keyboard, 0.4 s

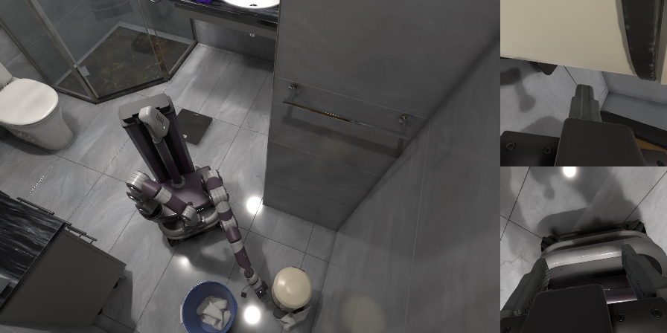R -304 1563 514, 0 100 0, -92 0 -39, 94. L 100 1775 161, 55 54 -63, 13 -80 -58, 0. Camera 1950, 0 87 50, 100 0 0

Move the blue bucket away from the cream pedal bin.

L> d5 f9 s3 q1 l1
